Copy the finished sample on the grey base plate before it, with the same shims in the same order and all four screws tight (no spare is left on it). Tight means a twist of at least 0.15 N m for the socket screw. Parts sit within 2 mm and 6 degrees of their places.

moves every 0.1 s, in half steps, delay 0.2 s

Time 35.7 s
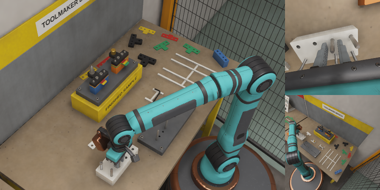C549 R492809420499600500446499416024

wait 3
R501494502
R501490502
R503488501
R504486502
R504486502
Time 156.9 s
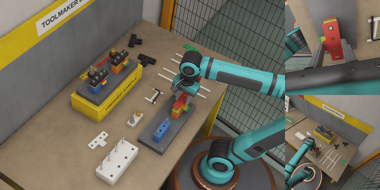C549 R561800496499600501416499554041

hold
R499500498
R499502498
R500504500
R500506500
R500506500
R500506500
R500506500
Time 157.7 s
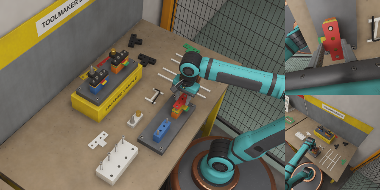C549 R561801496499600501416499554041

R500506500
R500508500
R500508500
R500508500
R500506500
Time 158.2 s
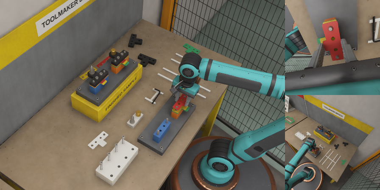C549 R561802496499600501416499554041

R500506500
R500506500
R502506499
R502506499
R502506499
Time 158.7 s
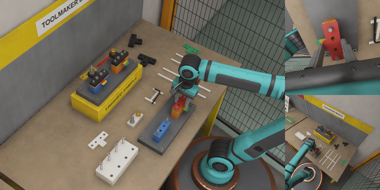C549 R561804496500600501416499554041

R500506500
R500506500
R500506500
R500506500
R500508500
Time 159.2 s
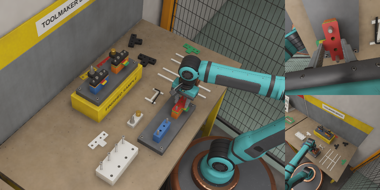C549 R561806496499600501416499554041

R500508500
R500498500
hold
hold
hold
hold
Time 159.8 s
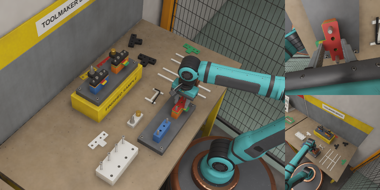C549 R561807496500600501416499554041

hold
R500500500500500500514
R500500500500500500513
hold
hold
hold
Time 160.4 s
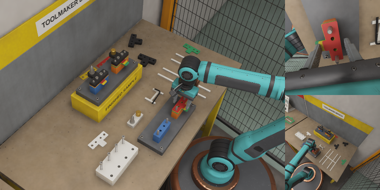C549 R561807496499600501416499554055

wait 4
R501488497500500500534
R501476497
R500456500
R501442509
R497442535500496500500
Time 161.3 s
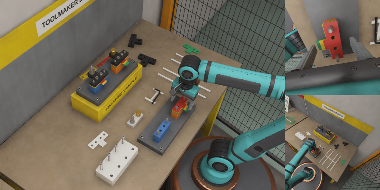C549 R561804496500600501416499554088

R490452566500494500500
R482472595500490500500
R476486614500488500500
R476496624502486499500
R478500630502486499500
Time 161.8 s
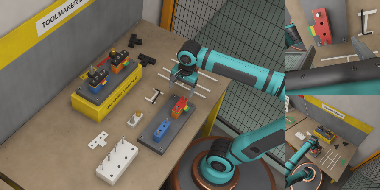C549 R559794508499600500414499551088

R479498630502486499500
R480494627503486501500
R478494624503484501500
R477498621502484499500
R476502621502486499500
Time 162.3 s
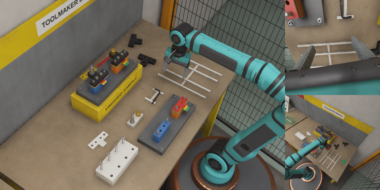C549 R553794536499600500409499541088

R476502624502486499500
R477502626503486501500
R475502628502486499500
R474504626502486499500
R473502625502486499500
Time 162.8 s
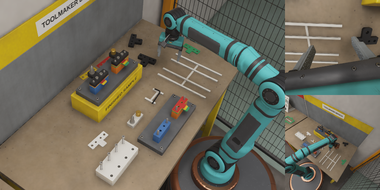C549 R548794563499600500405499530088

R472498622502486501500
R469494620502486501500
R454496611
R438498605502494500500
R422506599
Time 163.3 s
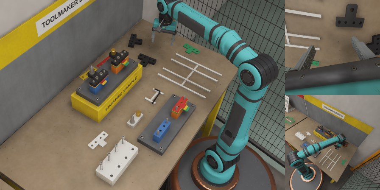C549 R541794591499600500402499520088

R412510596
R409512590
R411512581
R419518570
R429528558
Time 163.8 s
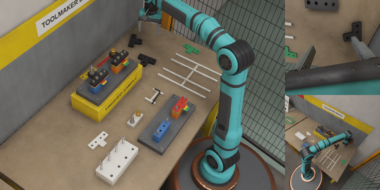C549 R523796613500600500402500518088

R448544540
R466556525
R481556510
R490548502
R494534499
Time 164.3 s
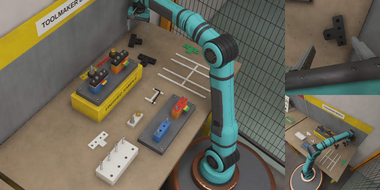C549 R510805624500600500402500518088

R496522499
hold
R500502498
hold
hold
